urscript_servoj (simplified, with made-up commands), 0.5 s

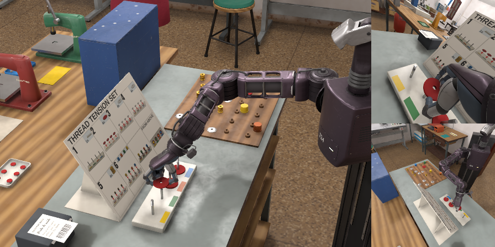R joints 85 30 -88 86 54 -66 77, 623 -58 77, 3 21 -98, 99 -16 0, 27, tips 13 13 91, 13 67 92, 6 38 53, -9 35 48, -18 35 43. Torso joints 609. Base. Camera 834 1130 1127, -19 -80 -57, -97 25 -2
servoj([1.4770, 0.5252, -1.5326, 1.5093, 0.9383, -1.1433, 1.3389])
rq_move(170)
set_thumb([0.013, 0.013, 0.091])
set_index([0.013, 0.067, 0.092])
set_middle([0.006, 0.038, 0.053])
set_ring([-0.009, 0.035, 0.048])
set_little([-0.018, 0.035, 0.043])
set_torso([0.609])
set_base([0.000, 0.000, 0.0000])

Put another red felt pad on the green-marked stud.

servoj([1.4624, 0.5234, -1.5355, 1.5073, 0.9237, -1.1337, 1.3455])
rq_move(218)
set_thumb([0.013, 0.024, 0.088])
set_index([0.015, 0.054, 0.088])
set_middle([0.006, 0.037, 0.053])
set_ring([-0.009, 0.035, 0.047])
set_little([-0.018, 0.034, 0.044])
